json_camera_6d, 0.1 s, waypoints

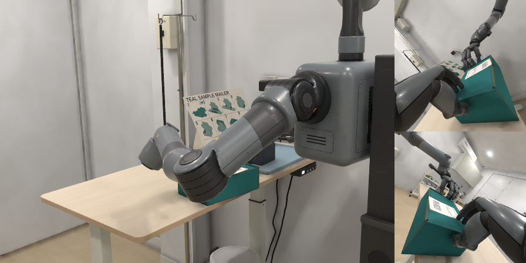R 148 102 1534, -48 87 3, -83 -45 -32, 37, tips 17 20 123, 26 73 125, 6 73 125, -15 73 121. L -18 137 1404, 26 73 63, -36 68 -64, 36, tips 17 -20 123, 26 -73 124, 6 -73 125, -15 -73 121. Base. Camera 1392, -3 -98 -21
{"right": {"position": [0.148, 0.102, 1.534], "rotation": [0.265, 0.180, -0.947, -0.834, -0.451, -0.318], "gripper": 0.037, "thumb": [0.017, 0.020, 0.123], "index": [0.026, 0.073, 0.125], "middle": [0.006, 0.073, 0.125], "ring": [-0.015, 0.073, 0.121]}, "left": {"position": [-0.018, 0.137, 1.404], "rotation": [0.895, 0.058, -0.442, -0.358, 0.683, -0.637], "gripper": 0.036, "thumb": [0.017, -0.020, 0.123], "index": [0.026, -0.073, 0.124], "middle": [0.006, -0.073, 0.125], "ring": [-0.015, -0.073, 0.121]}, "base": [0.000, 0.000, 0.000]}

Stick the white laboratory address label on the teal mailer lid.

{"right": {"position": [0.140, 0.104, 1.535], "rotation": [0.264, 0.179, -0.948, -0.834, -0.451, -0.317], "gripper": 0.037, "thumb": [0.016, 0.021, 0.123], "index": [0.026, 0.073, 0.125], "middle": [0.006, 0.073, 0.125], "ring": [-0.015, 0.073, 0.121]}, "left": {"position": [-0.018, 0.137, 1.410], "rotation": [0.895, 0.056, -0.442, -0.357, 0.682, -0.638], "gripper": 0.037, "thumb": [0.017, -0.020, 0.123], "index": [0.026, -0.074, 0.125], "middle": [0.006, -0.073, 0.125], "ring": [-0.015, -0.073, 0.121]}, "base": [0.000, 0.000, 0.000]}
